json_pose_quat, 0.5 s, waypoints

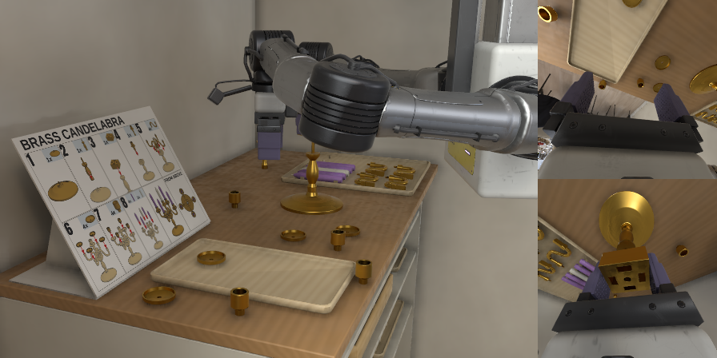R 384 -250 1058, 0 0 -100, 74 67 0, 56. L 466 130 1092, 0 0 -100, 0 -100 0, 94. Base. Camera 403 1200 1321, 6 -96 -26, -100 -6 1
{"right": {"position": [0.384, -0.250, 1.058], "rotation": [0.001, 0.405, 0.914, 0.001], "gripper": 0.056}, "left": {"position": [0.466, 0.130, 1.092], "rotation": [0.000, -1.000, 0.000, 0.000], "gripper": 0.094}, "base": [0.000, 0.000, 0.000]}

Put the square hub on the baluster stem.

{"right": {"position": [0.384, -0.252, 1.049], "gripper": 0.046}}
